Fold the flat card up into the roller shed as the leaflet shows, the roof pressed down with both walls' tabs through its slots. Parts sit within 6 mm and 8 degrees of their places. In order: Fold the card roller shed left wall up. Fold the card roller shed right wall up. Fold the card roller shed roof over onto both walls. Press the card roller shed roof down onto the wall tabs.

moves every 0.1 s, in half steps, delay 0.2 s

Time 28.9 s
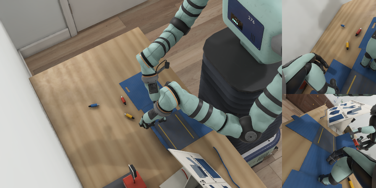C557 R495816443500600499515499401041t513513605i518566606m504566605e524791527 L493799412516599504595484526022t513485590i514439591m505463563e573779393

L504500502i500498501
Ri500499499m499500500
Ri500499500 Li500498501
R500516502
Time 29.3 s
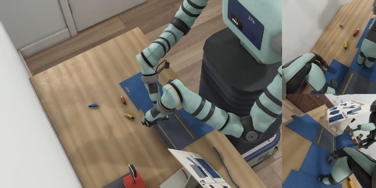C557 R495816443500600499515499401039t513514604i518566605m504566605e524791527 L495798413516599504595483526022t513485590i514438591m505463563e574780394

Rt500504500 L502500502i500498501
L508500506
Ri500499500 L516498510i500499501
Rt500503501 L520498514
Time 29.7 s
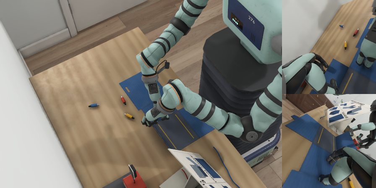C557 R495816443500600499515499401039t512514604i518566605m503566605e524791527 L496798413516599504595483526023t513485590i513436591m505463563e574780394

Rm500500501 L522500514
L524502514i500500501
L524504514
L522506512
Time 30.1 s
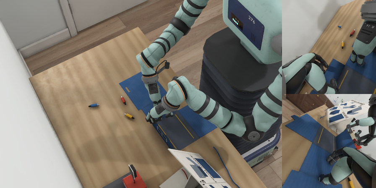C557 R495816443500600499515500401039t512514604i518566605m503566605e524791526 L500798416516599504595484526023t513485590i513436591m505463563e577782395

Ri499499501 L518506510
Rt500502500 L514506508
Rm500501501 L510506506e506502496
R498516504t501502500 L506504502i499497501
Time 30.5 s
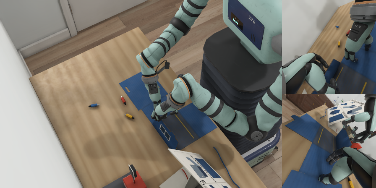C557 R495816443500600500515500401039t512514605i518565605m503565605e524791526 L504798419516599504595484526022t513485590i514438591m505463563e580785397

L502502500i499496502
Rt501501500
hold
Ri499500500 Li499496502
L498500498
Rt501500500i499500499 L498496498i499495501
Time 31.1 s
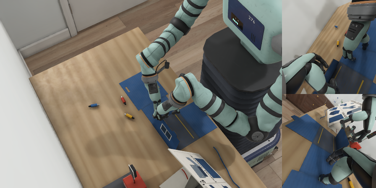C557 R495816443500600499515499401039t512514605i518565606m503566606e524791527 L506799419516599504595483526022t513485590i514438591m505463563e581785396

L498492498i499495501
L498490498
L496488498
Ri501500500m500501501 L496486498i500502499
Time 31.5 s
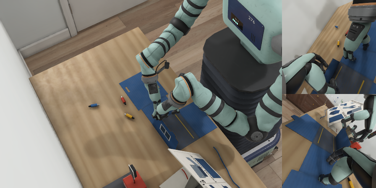C557 R495816443500600499515499401039t513514604i517565605m504566605e524791527 L505798419516599504595483526024t513485590i513433592m505463563e580785396

Li500503499
hold
Rt500500501 Li500502499
Li500501500
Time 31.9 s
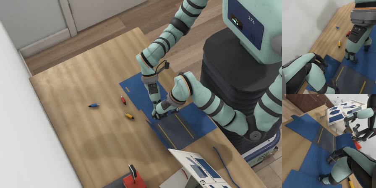C557 R495816443500600499515499401039t513514604i518565605m504566605e524791526 L505796419517599504595483526024t513485590i513435592m505463563e579784397

Ri500500501m499501501 Li500501500
Rt500499500
hold
L498500500
Rt500499500i500501500
hold
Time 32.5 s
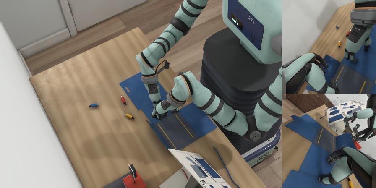C557 R495816443500600499515499401039t513514604i518565606m504565605e524791526 L505796419517599504595483526023t513485590i513436591m505463563e579784397

Rm499502501
hold
Rt500498501 L496498498
L492498494
L488498492
L486498490
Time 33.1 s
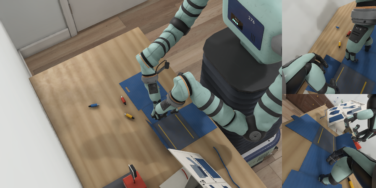C557 R495816443500600499515499401039t513514604i518565605m503566605e524791527 L504796418517599504595483526023t513485590i513436591m505463563e578784397

L486498490
Rt500497500 L484498490
L484498488
Ri501502500 L482498486
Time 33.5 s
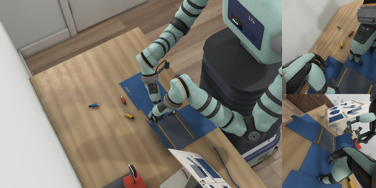C557 R495816443500600499515499401039t513514605i518565605m503565605e524791526 L501796416517598504595483526023t513485590i513436591m505463563e577783395

L482500484
L482502484
Rt500497500 L482504486
L482504486
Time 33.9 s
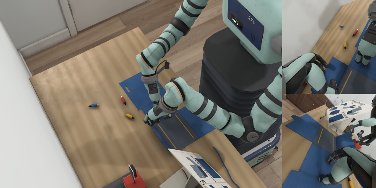C557 R495816443500600499515499401039t513513604i518566605m503565605e524791526 L497796412517598504595483526023t513485590i513436591m505463563e575781394

Ri500501500m500503501 L484510488
L490518490
L498522494
L504524502
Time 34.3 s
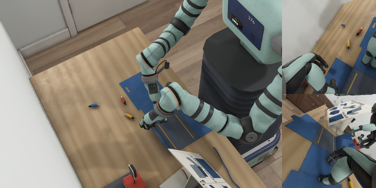C557 R495816443500600499515499401039t513513604i518566605m503565605e524791527 L494798410517598504595483526023t513485590i513436591m505463563e573779392

Ri499501500 L510516508
Rt500497501 L516506510
L520498512
R500514504t499496501 L524492512
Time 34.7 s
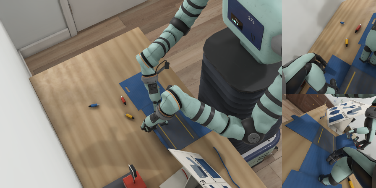C557 R495816443500600499515499401039t513513604i518566605m504565605e524791527 L495803410517599504595483526023t513485590i513436591m505463563e575780392

L524494512
R500516504i500500501 L522494514
L522496514
L520498514
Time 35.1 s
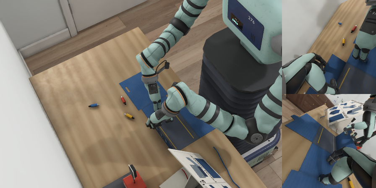C557 R495816443500600500515500401039t513514604i517566605m504566605e524791526 L500802413516599504595483526023t513485590i513436592m505463562e579783393

L520500512
L520500512
Rm499503501 L518502512
Rt499495500 L516502512
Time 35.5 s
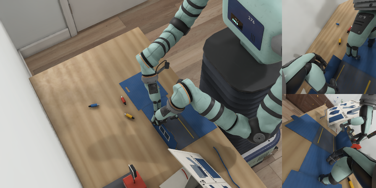C557 R495816443500600499515499401039t513513605i517566606m503566605e524791527 L505802416516599504595483526023t513485590i513436592m505463562e582785395

L514504510
Ri501500500 L514504508
L514504508
L512504508
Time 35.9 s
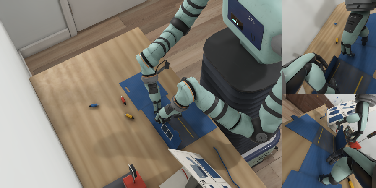C557 R495816443500600499515499401040t513513604i517566606m503566605e524791527 L508803418516599504595483526023t513485590i513436592m505463562e584787396

Rm500503501 L508502506i500501499
hold
hold
Ri501500500 L494496498i500502500
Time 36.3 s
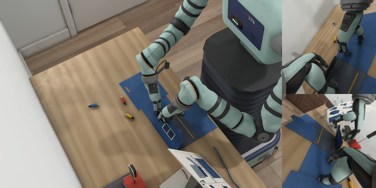C557 R495816443500600499515499401040t513513604i517566605m503566605e524791527 L510803419516599504595483526023t513485590i513436591m505463562e586788397

L490494496
L488494494
L488492494
L486492492
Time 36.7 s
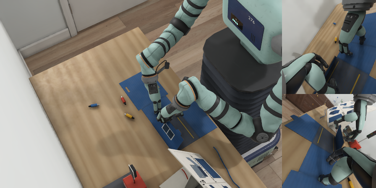C557 R495816443500600499514499401040t513513604i518566605m503566605e524791527 L509803418517599504595483526022t513485590i514437591m505463562e585787397

L484494490i500499500
L482494490i500499501
L482494490
L482496490
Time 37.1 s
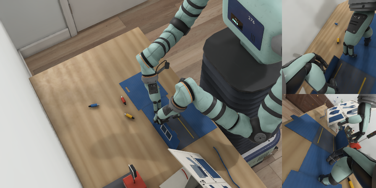C557 R495816443500600499514499401040t513513604i518566605m503566605e524791527 L506802416517598504595483526022t513485590i514437591m505463562e583786396

L482498490
Rt499495501 L484498490
L484500490
L484502492
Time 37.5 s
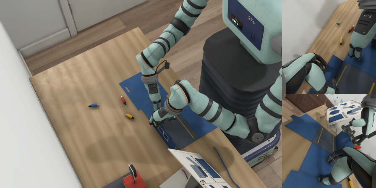C557 R495816443500600499514499401040t513513604i518566605m503566605e524791527 L502801414517598504595483526023t513485590i514436592m505463562e580784395

Rm500503500 L486502492
L488502494
Rt499495500 L488502494
hold
